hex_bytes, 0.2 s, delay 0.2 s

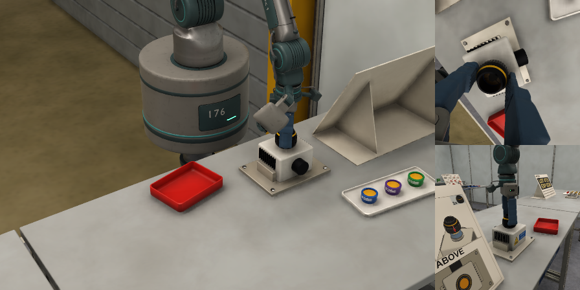R 162 972 1521, 0 100 0, -10 0 -100, 54. Base. Camera 1082, -1 54 84, 100 1 0

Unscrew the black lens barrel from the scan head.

8347F97FF8087E7640812800800800
